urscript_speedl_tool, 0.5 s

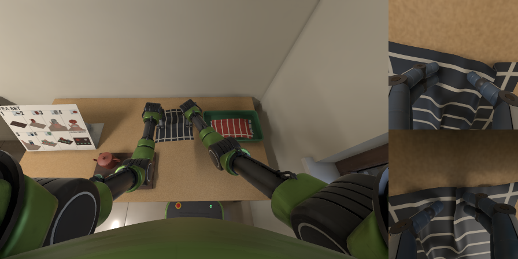R -36 875 539, 0 100 -8, 9 -8 -99, 31, tips 0 -25 146, 12 24 147, -12 24 146. L -225 877 536, 0 100 -6, -14 6 99, 45, tips 0 31 145, 12 -31 146, -12 -31 146. Base. Camera 1655, 0 88 48, 100 0 0

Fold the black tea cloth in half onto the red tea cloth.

speedl(in_tool([0.000, 0.005, 0.001, -0.01, 0.00, 0.00]), a=5) # right
rq_move(214) # right
set_thumb([0.000, 0.015, -0.005]) # right
set_index([0.000, -0.013, -0.003]) # right
set_middle([0.000, -0.015, -0.002]) # right
speedl(in_tool([0.001, -0.010, 0.001, 0.03, 0.00, 0.00]), a=5) # left
rq_move(255) # left
set_thumb([0.000, -0.056, -0.020]) # left
set_index([0.000, 0.047, -0.013]) # left
set_middle([0.000, 0.046, -0.013]) # left
set_base([0.000, 0.000, 0.000])
